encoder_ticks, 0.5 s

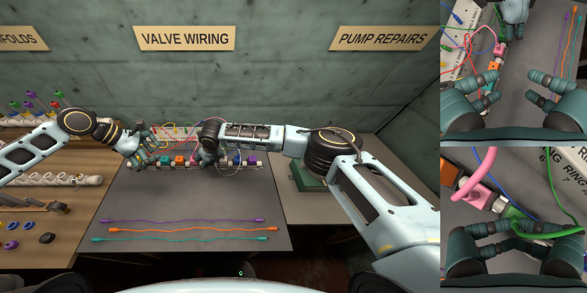R joints 81 8 -98 79 71 -71 130, 510 46 61, 24 8 -97, 57 -82 7, 5, tips 19 -9 105, 19 13 106, -19 4 106, -19 -4 106. L joints 44 75 -42 117 105 -70 49, 439 215 190, 15 -57 -81, -97 -26 0, 37, tips 19 27 111, 19 -27 111, -19 -26 111, -19 27 111. Torso joints 692. Base. Head 0 49. Camera 127 1 590, 66 0 -75, 0 -100 0
2968,2145,936,2952,2850,1239,3531,5,19,-9,105,19,13,106,-19,4,106,-19,-4,106,2549,2903,1573,3379,3241,1257,2603,37,19,27,111,19,-27,111,-19,-26,111,-19,27,111,692,0,0,2048,2047,2602

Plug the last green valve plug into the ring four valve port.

2970,2149,945,2954,2863,1229,3518,0,19,6,93,19,-10,83,-19,-15,83,-19,15,83,2550,2905,1575,3383,3242,1257,2606,37,19,27,111,19,-27,111,-19,-26,110,-19,27,111,692,0,0,2048,2047,2602
